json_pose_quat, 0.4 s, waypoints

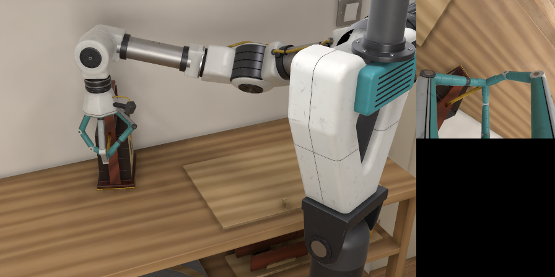R 607 71 138, -1 0 -100, 19 98 0, 0, tips 0 -4 167, 5 3 167, -4 2 167. Base. Camera -394 725 878, 61 -61 -50, -71 -70 -1
{"arm": {"position": [0.607, 0.071, 0.138], "rotation": [0.004, -0.095, -0.995, 0.002], "gripper": 0.000, "thumb": [0.000, -0.004, 0.167], "index": [0.005, 0.003, 0.167], "middle": [-0.004, 0.002, 0.167]}, "base": [0.000, 0.000, 0.000]}

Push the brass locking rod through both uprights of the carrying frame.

{"arm": {"position": [0.617, 0.063, 0.138], "thumb": [0.000, 0.000, 0.164], "index": [-0.002, -0.001, 0.164], "middle": [0.003, -0.002, 0.164]}}
